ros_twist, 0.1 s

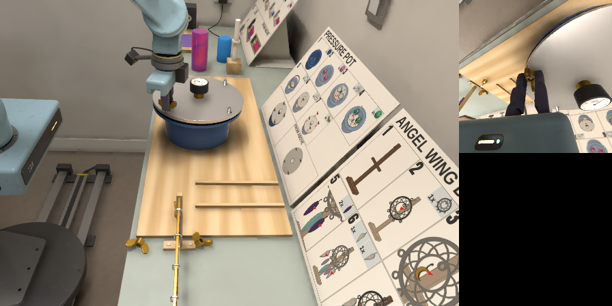R 515 -10 138, 0 0 -100, 26 97 0, 14. Base. Camera 565 -737 549, 11 79 -60, 99 -8 8

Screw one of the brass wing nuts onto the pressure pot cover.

twist: {linear: {x: 0.004, y: -0.005, z: 0.000}, angular: {x: 0.00, y: 0.00, z: -0.72}}
gripper: {position: 0.000}
cmd_vel: {linear: {x: 0.000, y: 0.000}, angular: {z: 0.00}}
